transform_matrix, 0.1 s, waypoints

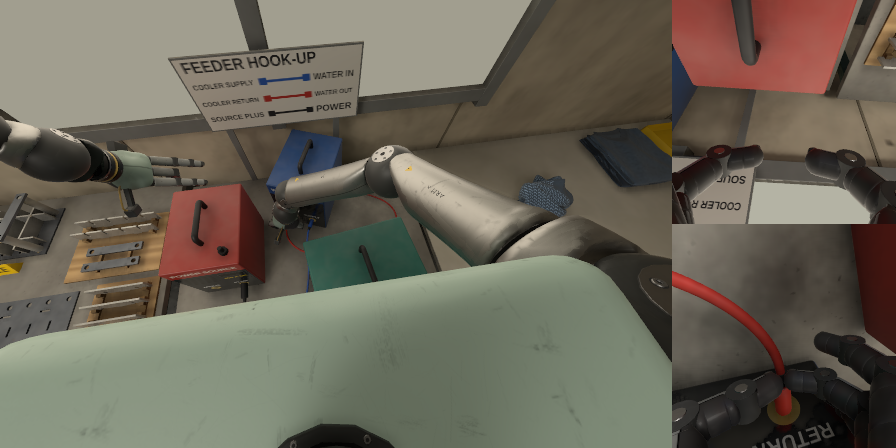R 534 123 54, 31 15 -94, 33 91 25, 0, tips 0 -10 127, 23 33 146, 0 8 132, -23 33 147. L 533 372 388, 49 0 -87, 0 100 0, 30, tips 0 25 129, 23 -103 129, 0 -23 130, -23 -102 129. Base. Camera 119 -6 846, 44 -7 -90, -15 -99 0
right matrix: -0.893 0.329 0.307 0.534 0.387 0.909 0.152 0.123 -0.230 0.255 -0.939 0.054; gripper: 0.000; thumb: 0.000 -0.010 0.127; index: 0.023 0.033 0.146; middle: 0.000 0.008 0.132; ring: -0.023 0.033 0.147
left matrix: -0.869 0.003 0.494 0.533 0.001 1.000 -0.004 0.372 -0.494 -0.003 -0.869 0.388; gripper: 0.030; thumb: 0.000 0.025 0.129; index: 0.023 -0.103 0.129; middle: 0.000 -0.023 0.130; ring: -0.023 -0.102 0.129
base: 0.000 0.000 0.000

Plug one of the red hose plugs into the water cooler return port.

right matrix: -0.894 0.327 0.305 0.530 0.385 0.910 0.153 0.124 -0.227 0.255 -0.940 0.053; thumb: 0.000 -0.003 0.123; middle: 0.000 -0.006 0.122
left matrix: -0.876 0.002 0.483 0.532 -0.001 1.000 -0.007 0.373 -0.483 -0.007 -0.876 0.388; gripper: 0.031; middle: 0.000 -0.023 0.131
